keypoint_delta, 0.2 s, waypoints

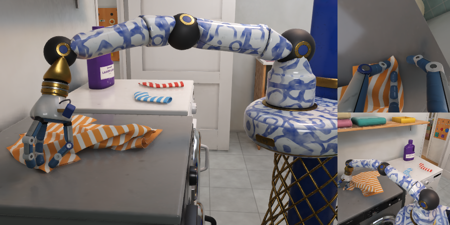R -282 311 686, -12 92 -36, -97 -19 -15, 35, tips 0 -16 146, 35 20 147, -17 10 147. Camera 1181, 0 28 96, 100 1 0

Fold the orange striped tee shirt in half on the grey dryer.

R499502500488498497513502501t500515496i504502500m510493497
